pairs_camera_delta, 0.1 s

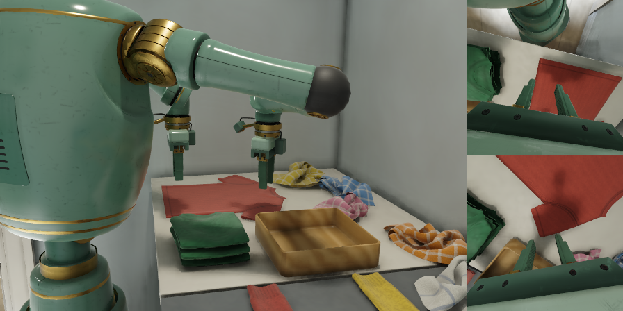R 83 66 1083, -1 97 24, 38 -21 90, 40. L -145 47 1106, -1 97 22, -21 -22 95, 40. Base. Camera 1222, 1 -97 -24

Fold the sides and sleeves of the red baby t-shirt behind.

R: position x=-3 y=+15 z=+5 rotation rx=+0.0 ry=-0.5 rz=-0.1 | L: position x=-2 y=+18 z=+4 rotation rx=+0.3 ry=-0.4 rz=-0.5 | base forward=+0 left=+0 turn_left=+0.0
